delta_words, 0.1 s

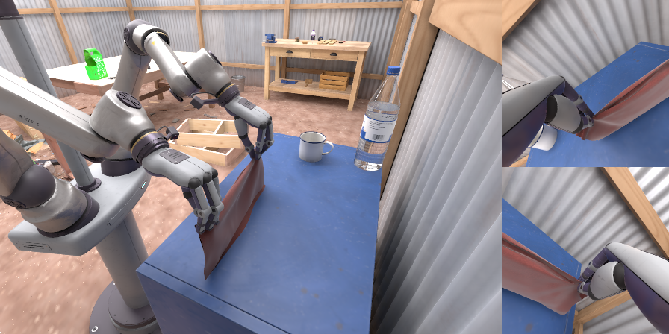R -82 331 336, 24 93 -27, 84 -34 -43, 0, tips 16 44 137, 23 57 139, 5 57 138, -12 53 134. L 10 332 580, 11 99 -5, -92 12 38, 0, tips 17 -42 138, 23 -56 138, 6 -54 137, -12 -53 134. Camera 463, -1 54 84, 100 2 0

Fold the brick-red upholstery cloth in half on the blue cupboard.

R right 33 up 23 near 13 tipnear 5 cw 2 tipright 6t505536482i498479490m500489494r500500500 L right 33 up 24 near 13 tipnear 1 tipright 3t504463482i498523489m500509495r500500500
